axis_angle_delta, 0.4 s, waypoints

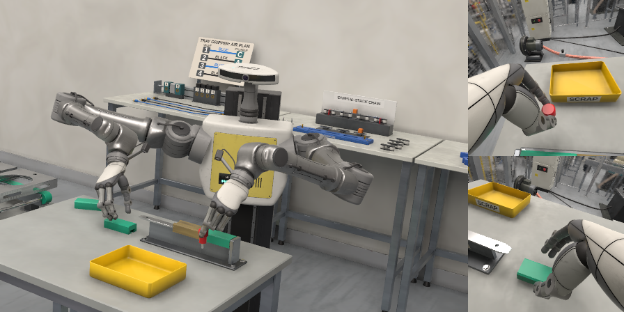R 532 -314 54, 16 35 -92, 91 -41 0, 55, tips 13 15 134, 25 86 136, 7 87 135, -11 43 71. L 740 -39 104, -2 -42 -91, -100 5 0, 10, tips 15 -32 134, 16 -68 135, 7 -49 67, -11 -47 60. Camera 2312 161 693, -97 -9 -24, -11 99 8

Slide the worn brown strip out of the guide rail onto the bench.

right position: 2.7 5.9 4.3; rotation: 0.62 0.46 0.64 0.1; gripper: 5.5; thumb: 0.0 0.0 0.0; index: 0.1 -0.1 0.0; middle: 0.0 0.0 0.0; ring: 0.0 0.0 -0.1
left position: 0.0 0.0 0.0; rotation: -0.45 -0.07 -0.89 0.6; gripper: 0.0; thumb: 0.0 -2.3 -0.7; index: 0.3 2.0 -0.7; middle: 0.0 0.0 0.0; ring: 0.0 0.1 0.0
